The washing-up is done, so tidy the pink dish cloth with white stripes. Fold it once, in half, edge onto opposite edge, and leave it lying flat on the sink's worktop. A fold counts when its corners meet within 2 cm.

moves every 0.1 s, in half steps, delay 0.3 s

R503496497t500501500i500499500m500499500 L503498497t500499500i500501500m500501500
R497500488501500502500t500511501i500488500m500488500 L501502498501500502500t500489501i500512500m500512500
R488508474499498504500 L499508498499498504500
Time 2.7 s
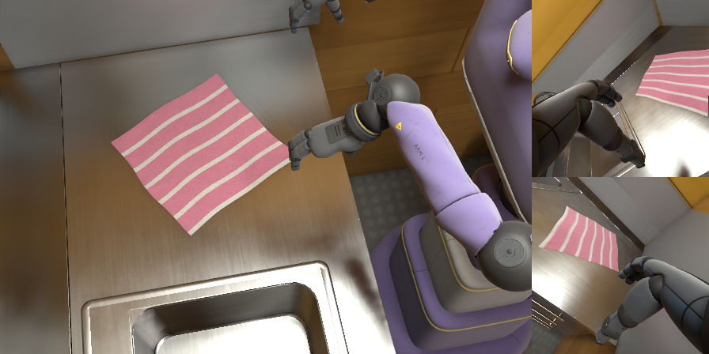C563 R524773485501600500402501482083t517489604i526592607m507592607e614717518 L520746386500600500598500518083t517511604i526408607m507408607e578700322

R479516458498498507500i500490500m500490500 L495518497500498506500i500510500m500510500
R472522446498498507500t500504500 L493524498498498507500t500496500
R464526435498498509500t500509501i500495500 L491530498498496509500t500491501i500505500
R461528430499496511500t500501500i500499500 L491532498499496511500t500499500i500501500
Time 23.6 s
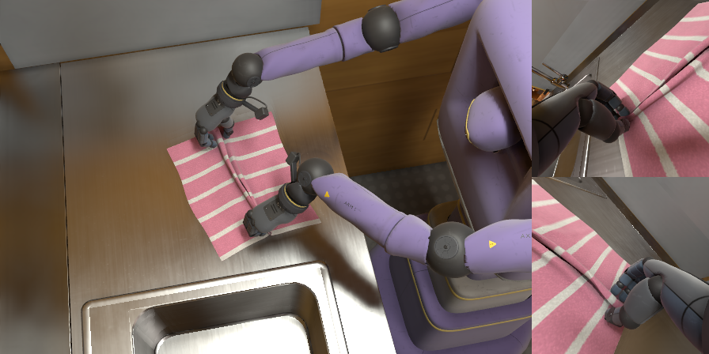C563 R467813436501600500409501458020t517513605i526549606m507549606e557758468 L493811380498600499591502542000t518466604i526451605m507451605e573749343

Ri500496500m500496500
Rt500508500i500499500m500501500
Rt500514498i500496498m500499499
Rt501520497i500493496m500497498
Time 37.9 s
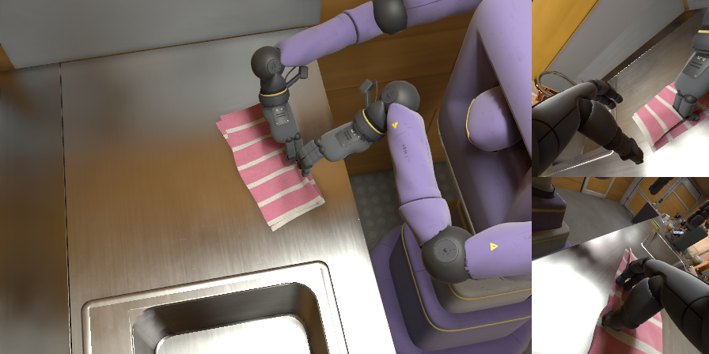C563 R508813432500600500530500405051t517506606i526573606m507573606e563762483 L524777401484598493590518540079t516507605i526413606m507413606e571745339

R500456500
R499450498
R499458498t500491500i500510500m500510500
R501478498
hold
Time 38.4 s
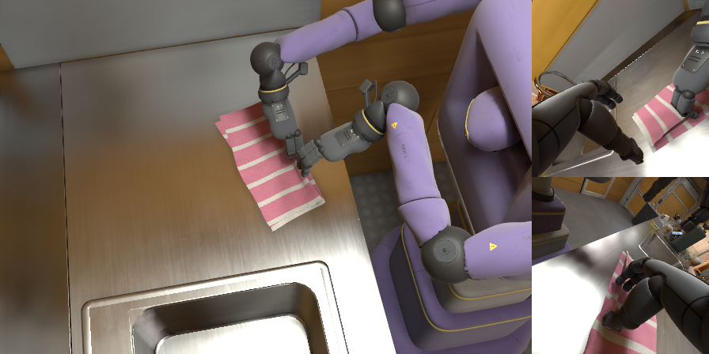C563 R507807432500600500530500404051t517506606i526573606m507573606e562761485 L523777401484598493590517540079t516507605i526413606m507413606e571744339

hold
hold
R495498504500506500500t500510500i500488500m500488500 L502504501t501504499i500495500m500495500
R485498506500514500500 L502510506501502498500e497494505
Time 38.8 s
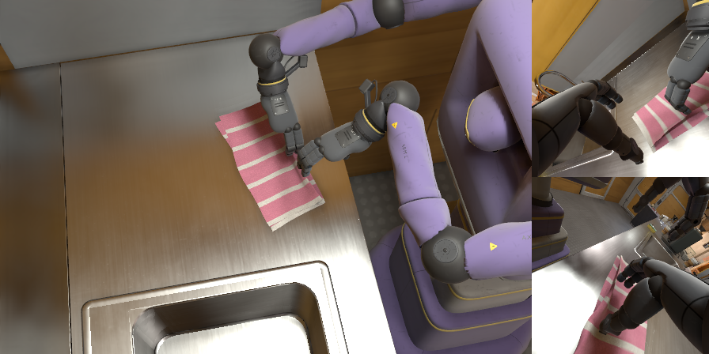C563 R507803432500600499530499404069t517498606i526582607m507582607e562760485 L524777401484598493590518540079t516507605i526413606m507413606e571744339

R476500511502522499500t500509500i500488500m500488500 L503514512503504495500t500503499e495490506
R473500514502528499500t500508499i500488500m500488500 L502516514502504493500e496490509
R467498516500532500500t500509500i500489500m500489500 L503520516502504493500e500498513
R463496517500532500500t500509500i500495500m500495500 L503518518502504493500
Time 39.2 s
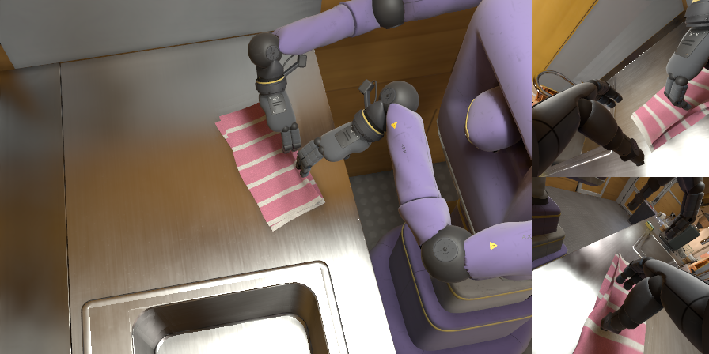C563 R505803433500600499523499403051t517506606i526572607m507572607e561759485 L523779402485599494590516540083t517510604i526409607m507409607e570744340

R463496517500532500500t500499500 L504518520504506493500
R463496517501534502500t500504499i500495499m500497499 L501518518504506493500
R463496517502534501500t500504500i500498500m500498500 L503520518502504493500
R463496517502534499500t500505500 L503520518502504493500
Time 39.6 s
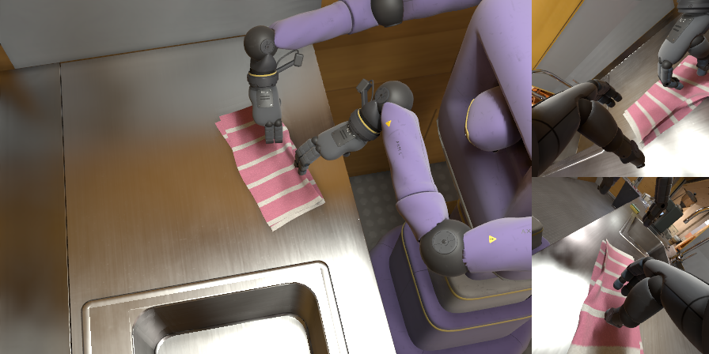C563 R497804436501600500500500400031t517515606i526562607m507562607e561759486 L524783406490599496592511537083t517511604i526408606m507408606e571744343

R463498517500534500500t500504500i500498500m500499500 L501520518504506493500
R463500517500534500500t500502500i500501500m500501500 L501522518504506493500
R463502517500534500500i500501500m500501500 L504526520502506493500
R465504516501532502500i500501500m500501500 L503528518502506493500
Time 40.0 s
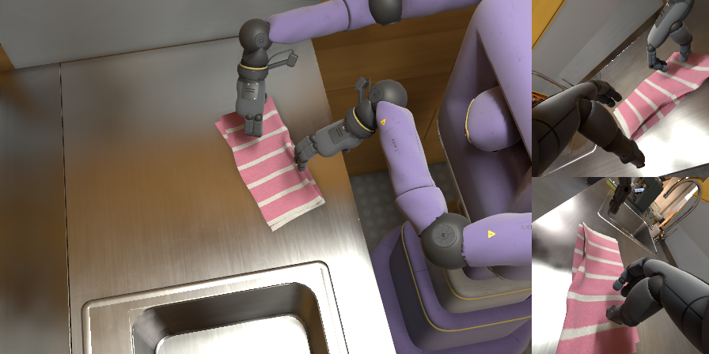C563 R488803441501600501475501403026t517518606i526560607m507560607e560758485 L524788410496600498594505534083t517511604i526408606m507408606e572746346

R463508517502532501500 L503530518502504493500
R465510516502532499500 L503532518504504493500
R470512513500530500500 L503530516503504495500
R476512511501524502500 L501526512503504495500
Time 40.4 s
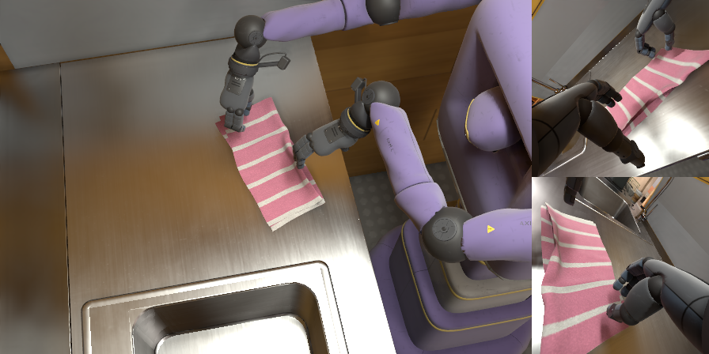C563 R480805445501600501452501412025t517520606i526561607m507561607e558756483 L524794415501600500595499530083t517511604i526408606m507408606e573748351

R483508507501516502500 L503520510
R489504505500512500500 L502514506501502498500
L502506501
R502498499
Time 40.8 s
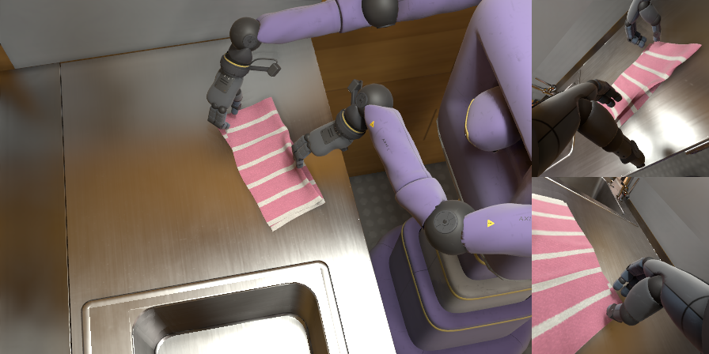C563 R473808448501600501436501423025t517520606i526561607m507561607e557755481 L524801418506600502596494527083t517511604i526408606m507408606e575750354

hold
hold
hold
hold
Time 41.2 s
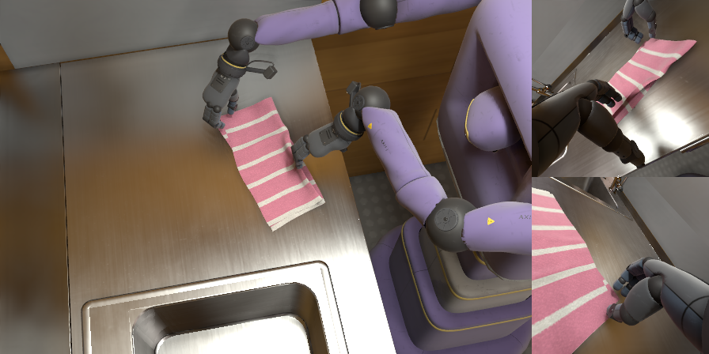C563 R472809448501600501433501426025t517520606i526561607m507561607e556755480 L524803419507600502596493526083t517511604i526408606m507408606e576750355

R502498499 L499504496
R502502499 L494512495
R502504499 L494518495
R502502499 L496516495
R500502500 L501512498
R502502499 L508506500
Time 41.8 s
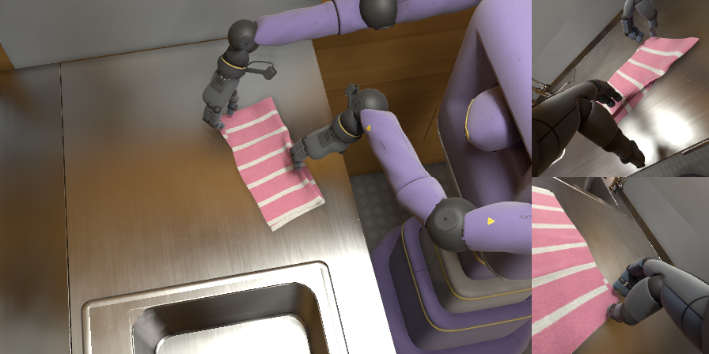C563 R471810449501600501433501426025t517520606i526561607m507561607e556755479 L522805418507600502596493526083t517511604i526408606m507408606e576751355

L514502504e499498502
R504500501 L516502504e499498502
L514500506
L514502504
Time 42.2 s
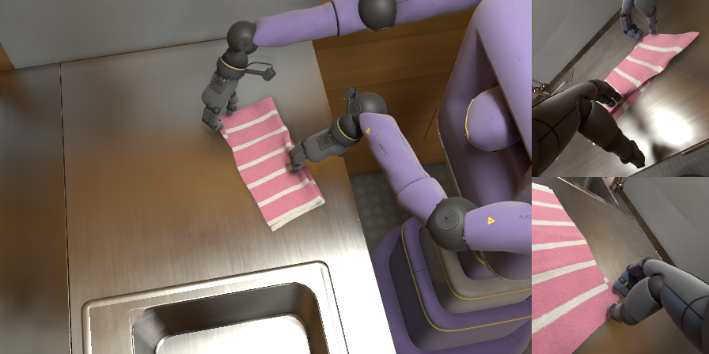C563 R471811449501600501433501426025t517520606i526561607m507561607e556754479 L523808419507600502596493526083t517511604i526408606m507408606e577751356

hold
L506498498
hold
hold
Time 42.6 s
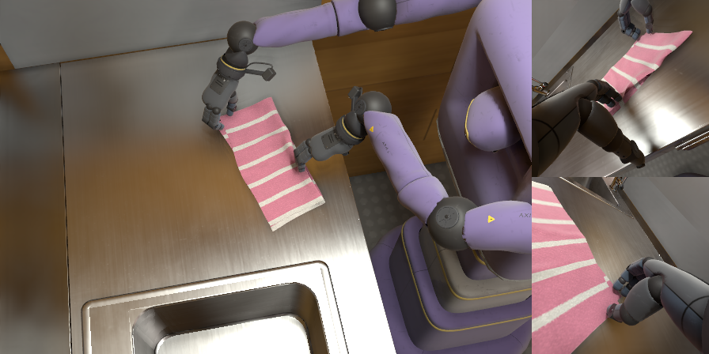C563 R471811449501600501433501426025t517520606i526561607m507561607e555754478 L525808420507600502596493526083t517511604i526408606m507408606e577752356

hold
R504498501 L504500499
R506502505 L506504500
R506504505 L506504500
R504502501 L506504498
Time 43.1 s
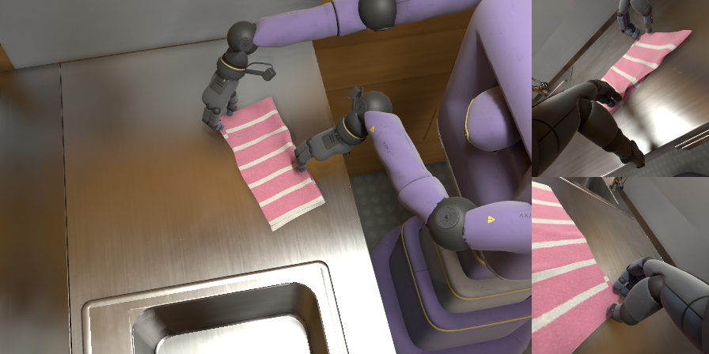C563 R471812449501600501433501426025t517520606i526561607m507561607e555754478 L526809420507600502596493526083t517511604i526408606m507408606e577752356

R503502497 L504504499
L504504499
R504504499 L504502499
L504504499
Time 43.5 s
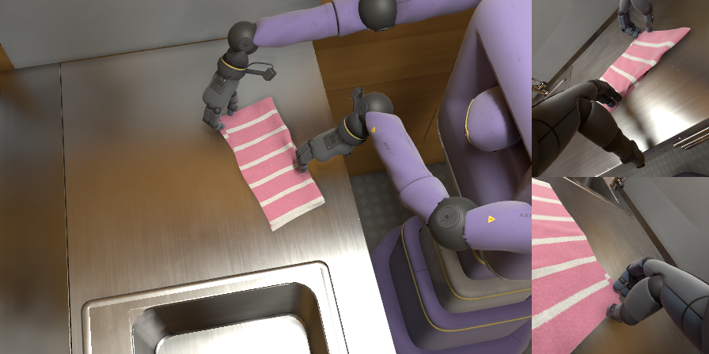C563 R471813450501600501433501426025t517520606i526560606m507560606e555754478 L526810420507600502596493526083t517511604i526408606m507408606e578753356

hold
hold
L501502498i500501500m500501500
hold
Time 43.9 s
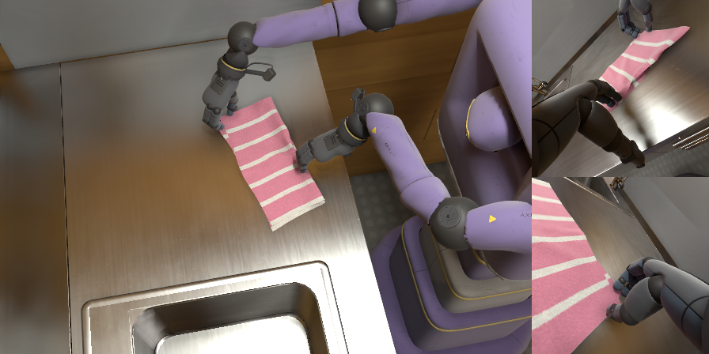C563 R471813450501600501433501426025t517519606i526560606m507560606e555754478 L526810420506600502596494526083t517511604i526407606m507407606e578753357

Li500501501m500501501
hold
Rt500506499i500495500m500495500
R503502497502500499500t500506500
R500502494503500497500t500501500i500499500m500501500
R500502494t500506499i500497499m500499500
R500502494t501512497i500493498m500497499
R503494495t501515496i500491497m500495499 Li500501500
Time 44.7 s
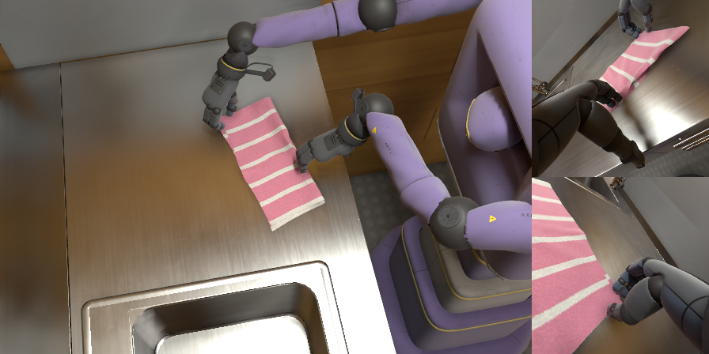C563 R471813450501600501433502426019t517523605i526557606m507557606e555754477 L526810420506600502596494526083t517511604i526408607m507408607e578753357

R503486497t501510497 Lm500501500
R502476499t500502499i500497499
R504470499t500499501i500499500m500501501
R504472499t499496501i500501500m500503501
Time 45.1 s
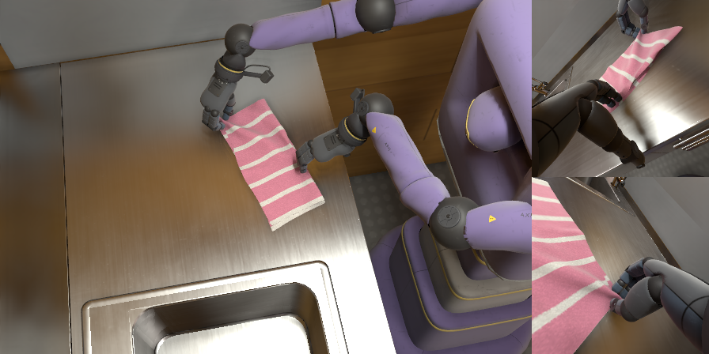C563 R470812449502600502433503426002t518534603i526551605m507551605e554753476 L526810420506600502596494526083t517511604i526408607m507408607e578753357

R504480499t499492502i500505501m500506501
Rt499489502i500507501m500507501 Li500500499m500500499
Rt500491502i500506501m500506501
Rt500494501
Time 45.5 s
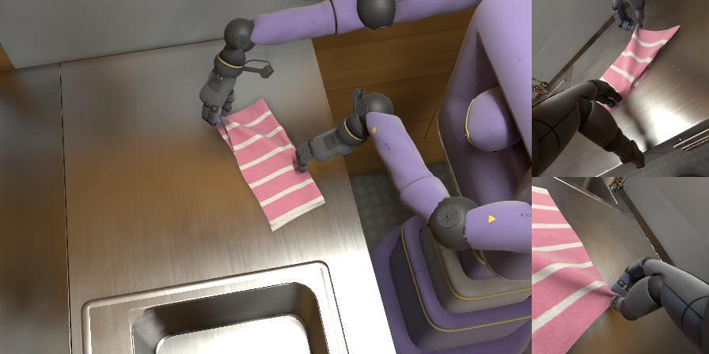C563 R470808449502600502433503426004t517532604i526552605m507552605e554753478 L526810420506600502596494526083t517511604i526408607m507408607e578753357

hold
R506496498 Li500500501m500500501
R516498506
R528500517
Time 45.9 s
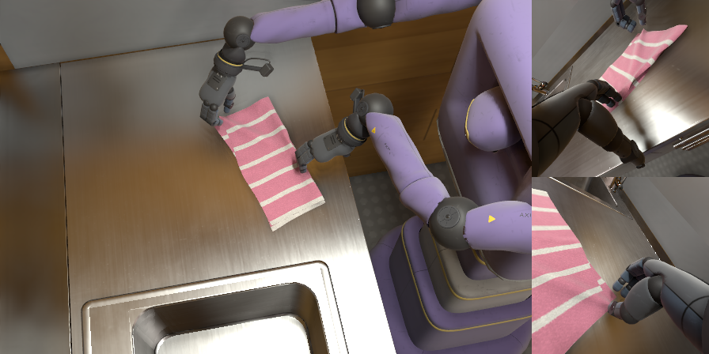C563 R470807449502600502433503426021t517522606i526559606m507559606e554752478 L526811420506600502596494526083t517511604i526408606m507408606e578753357

R533502526
R527504528
R519508524
R513512515
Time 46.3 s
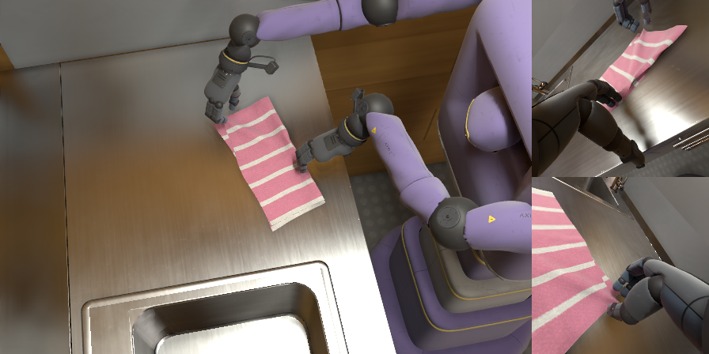C563 R474808452502600502433503426022t517522606i526559606m507559606e558756484 L526810420506600502596494526083t517511604i526408606m507408606e578753357

R504512501
R497508488502502499500
R492502481
R492500481500500500500
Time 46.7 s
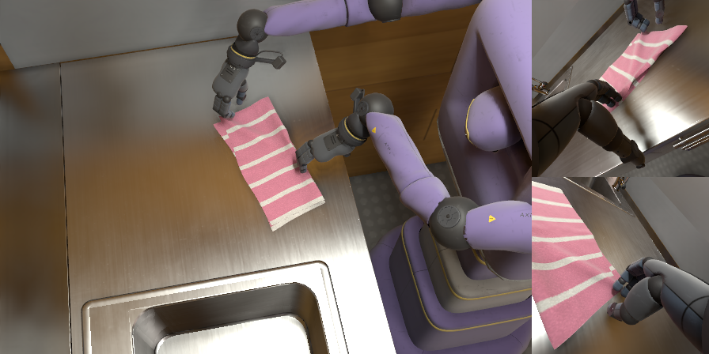C563 R477811456502600502433503426022t517522606i526559606m507559606e561758487 L526810420506600502596494526083t517511604i526408606m507408606e578753357

R491498482
R490496480
R491496482 Li500501501m500501501
R493496483
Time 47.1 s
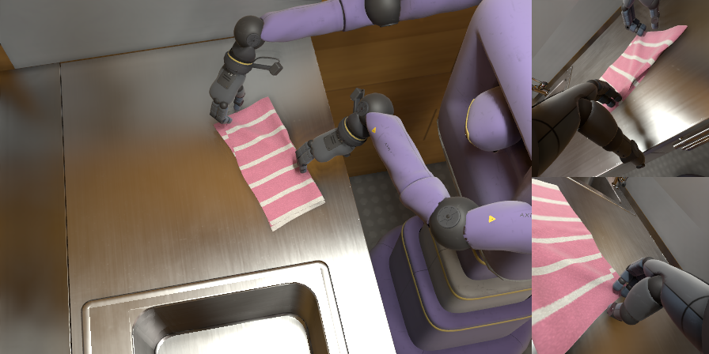C563 R475811452503600502432504426022t517522606i526559606m507559606e558757483 L526810420506600502596494526083t517511604i526408606m507408606e578753357

R494494487
R497490488
R500480492
R503472497t500494500i500506500m500506500 L503500497
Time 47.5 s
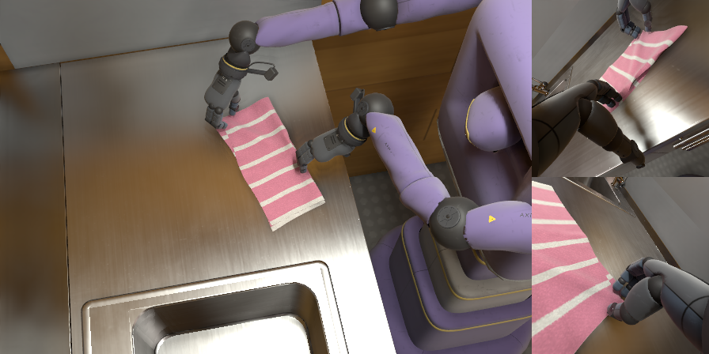C563 R472811449503600502432504426022t517522606i526559606m507559606e556755480 L526810420506600502596494526083t517511604i526408607m507408607e578753357

R505468503499504502500t500493500 L504484493501498502500
R508464506495510506500t500495500 L504464486497496505500
R517458514494514508500t500493500i500507500m500507500 L505448476496494509500i500500499m500500499
R523454520493514510500t500495500i500505500m500505500 L504440465497494511500i500499499m500499499
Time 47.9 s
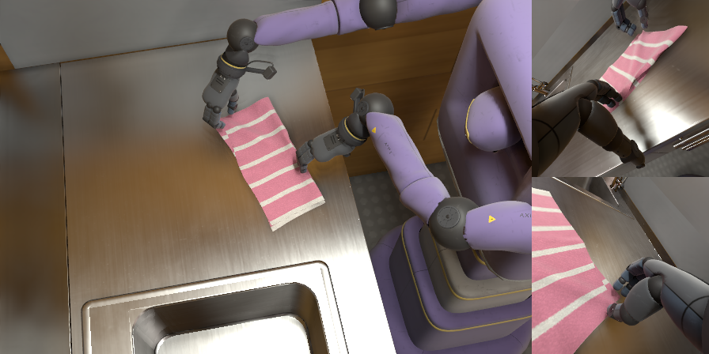C563 R472807448502600502432503427030t517518606i526563606m507563606e556755481 L526809420505600502596495527083t517511604i526409607m507409607e578753356

R528452525493514510500t500491500i500508500m500508500 L504436451497494511500
R534452530492516509500t500495500i500504500m500504500 L504434441495492512500e480478445
R534454532492516509500t500491500i500509500m500509500 L503436439495492512500e482476445
R532456532492514509500t500496500i500504500m500504500 L504440443495494512500e487478450
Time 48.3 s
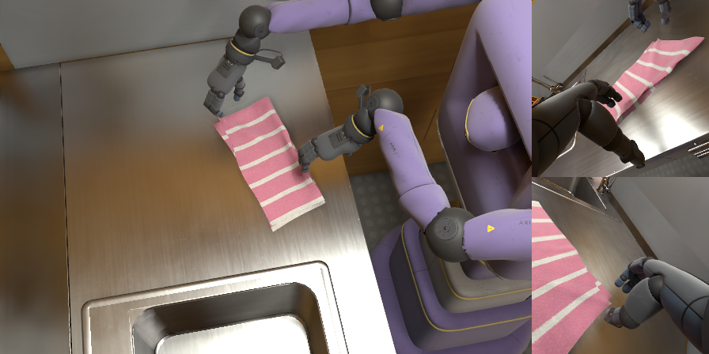C563 R475799452496600498426495433042t517512606i526569606m507569606e561758488 L527799414498600499595502530083t517511604i526408607m507408607e575751351

R529460527494514508500t500491500i500509500m500509500 L506446448495494512500e490482457
R525464520495512506500e525496534 L505452459496494509500
R518472513497508505500 L504464470498496507500
R511480509497504503500 L501474481
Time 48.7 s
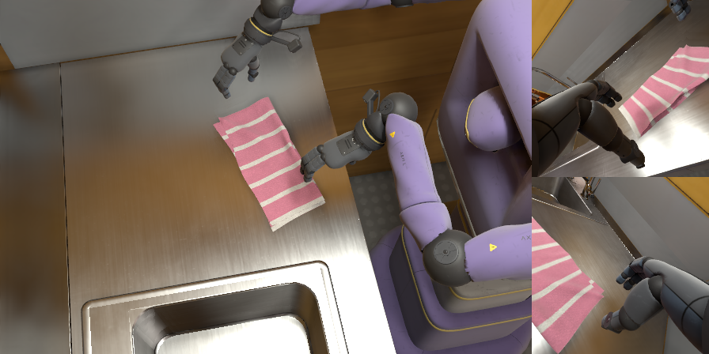C563 R481790458489599493419487443057t516504606i526577606m507577606e570760500 L527786402489599496593511535083t517511604i526408606m507408606e572747339

R507490504 L504488491499498502500
R504494501500502500500
hold
L501498498
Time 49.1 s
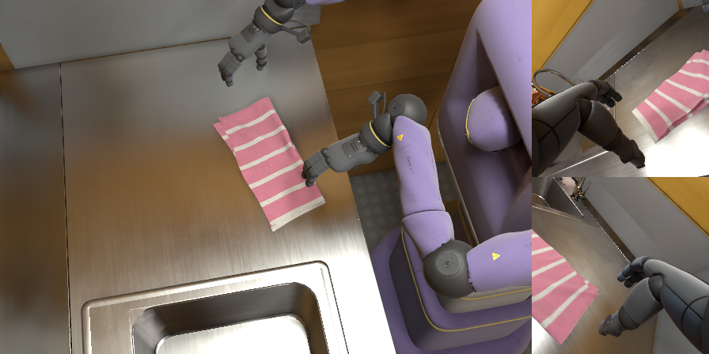C563 R484785461486599491417483447070t516497606i526583606m507583606e575760506 L527780396485599494591516537083t517511604i526408606m507408606e571744333

hold
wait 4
R498504494500498500500t500511500i500488500m500488500
R493512490502496499500
R487518485505492496500t500510500i500488500m500488500
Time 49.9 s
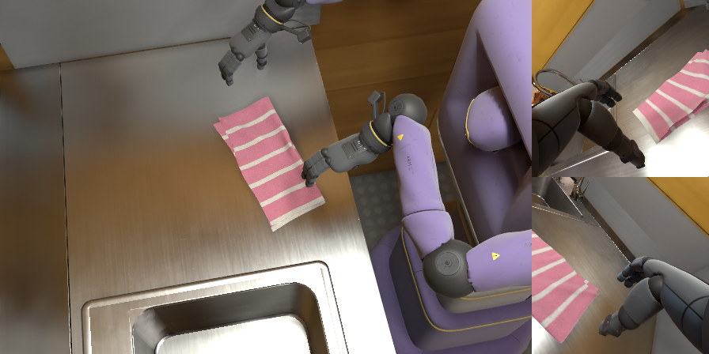C563 R484785461486599491416483448070t516497606i526583606m507583606e575760506 L527780396485599494591517538083t517511604i526408606m507408606e571744333

R482518480507490496500t500510500i500488500m500488500
R479520479507490494500t500510500i500488500m500488500
R477522478507490494500t500509500i500488500m500488500
R476524476509490495500t500509500i500488500m500488500 L503496497
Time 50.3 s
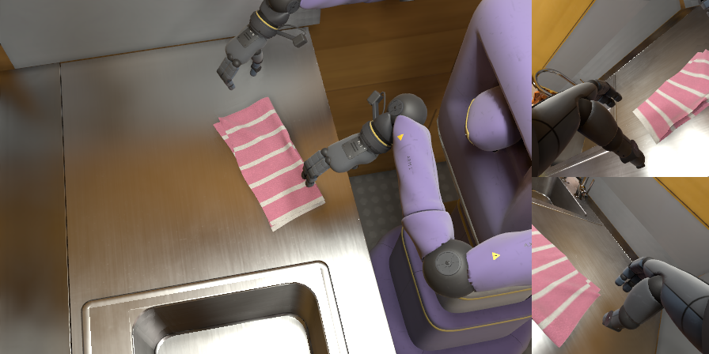C563 R481789459488599494419487443042t516510606i526568607m507568607e571760502 L527780396485599494591517538083t517511604i526408606m507408606e571744333

R478524475509490495500t500510500i500495500m500495500
R479526477507488496500t500508500i500498500m500498500
R479526479507490496500t501504499i500496499m500497499
R482528480507492496500t500505500i500498500m500498500 L502498499
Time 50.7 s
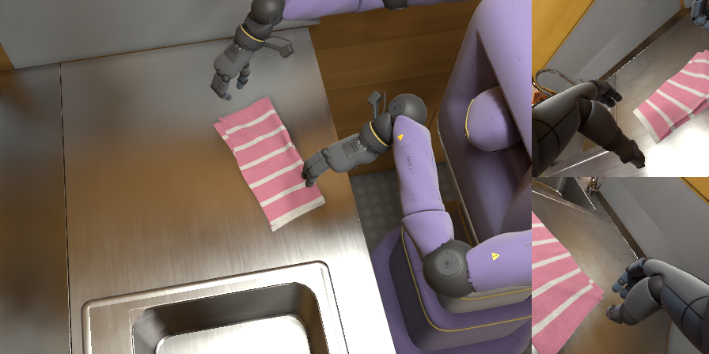C563 R475795454493600499423494437017t516521606i526554607m507554607e565758494 L527780396485599494591517538083t517511604i526408606m507408606e571744333

R482530482507492496500t500505499i500497499m500498500
R485532484505492496500t500503500i500499500
R487532483505492496500t500501500
R490530486503494497500
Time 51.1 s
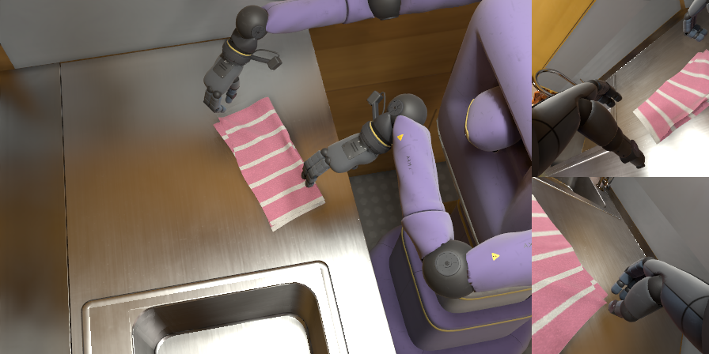C563 R471802451497600503427500431008t517528606i526552606m507552606e558755485 L527780396485599494591517538083t517511604i526408606m507408606e571744333

R493522490504496499500
R498516492
R500510494502498499500
hold
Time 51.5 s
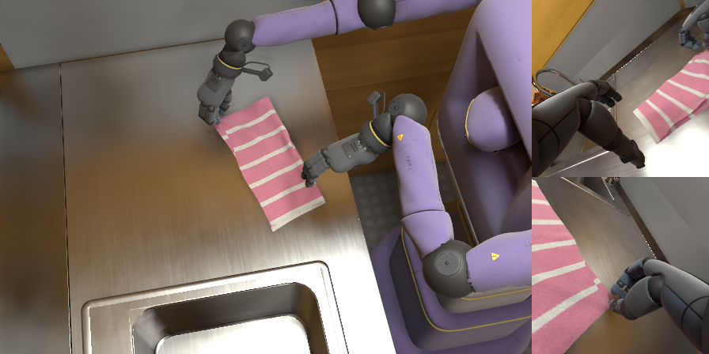C563 R468809448499600506431503428007t517529606i526551606m507551606e554752477 L527780396485599494591517538083t517511604i526408606m507408606e571744333

hold
hold
hold
hold
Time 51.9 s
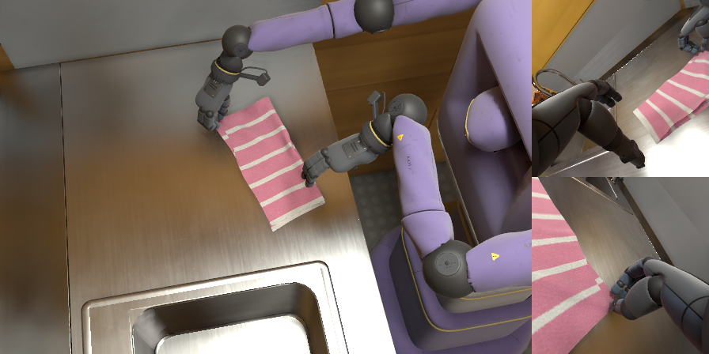C563 R467810448499600507431504427007t517529606i526551606m507551606e553751475 L527780396485599494591517538083t517511604i526408606m507408606e571744333

R504498499
R505500503499500502500
R504502505497500503500
R504504505497500503500
R504502499
hold
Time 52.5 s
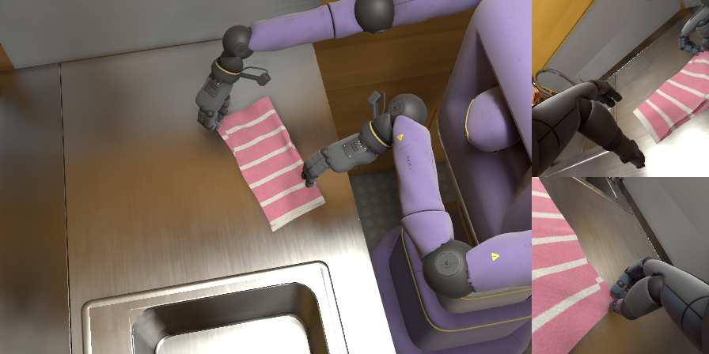C563 R467811449498600506431503427007t517529606i526551606m507551606e553752475 L527780396485599494591517538083t517511604i526408606m507408606e571744333

R504500499
R504502499
R504502499i500501500
hold
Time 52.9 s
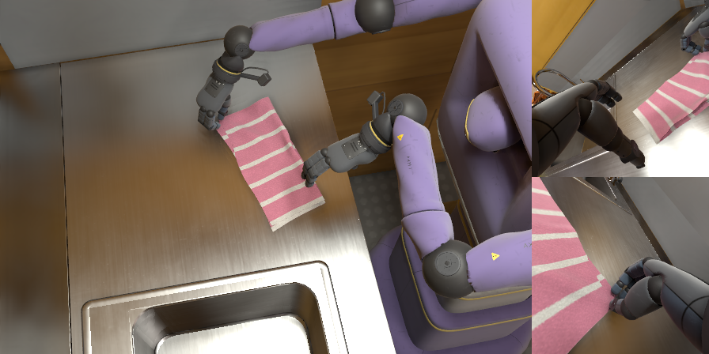C563 R467812449497600505431502427007t517529606i526551606m507551606e553752475 L527780396485599494591517538083t517511604i526408606m507408606e571744333

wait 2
Rt500505500i500496501m500496501
Rm500496500
Rt500505500i500495500m500495500
Rt500506500i500495500m500495500
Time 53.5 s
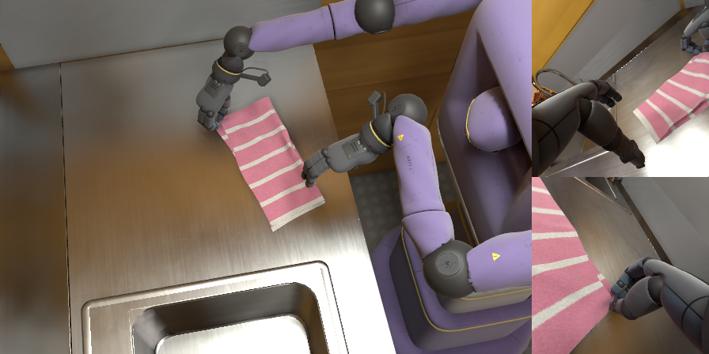C563 R467813449497600504431501427006t517529606i526551606m507551606e553752474 L527780396485599494591517538083t517511604i526408606m507408606e571744333

R506500500t500505500i500495500m500495500
Rt500506500i500495500m500495500
Ri500498499m500499499
Rt501511496i500494497m500497498
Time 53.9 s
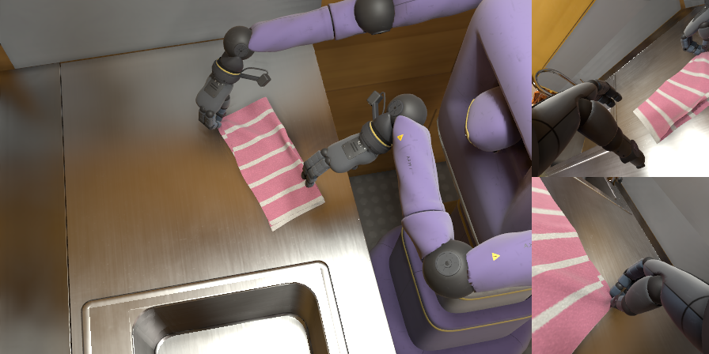C563 R467812449497600504431501427000t517534606i526545607m507545607e553752474 L527780396485599494591517538083t517511604i526408606m507408606e571744333

Rt502518494i500489495m500493497
Rt502519493i500487494m500491497
R506500498m500492497
hold
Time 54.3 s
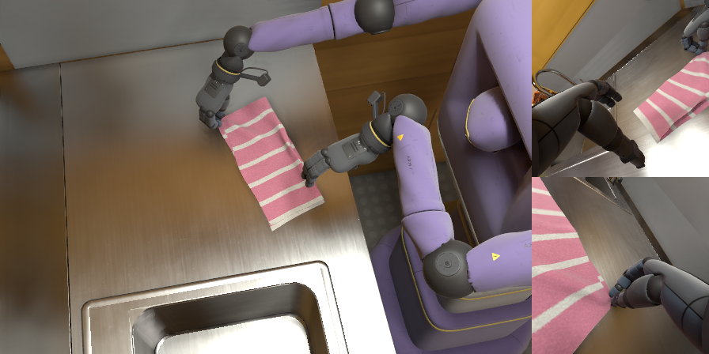C563 R467812449497600504431501427000t517537607i526543607m507543607e553752474 L527780396485599494591517538083t517511604i526408606m507408606e571744333

Rt502519493
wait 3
R506490498
R506486500t502518493
R506486500t501510496i500495496m500499498
Rt500504498i500499498m500501499
R504494499t500489500i500514500m500514500
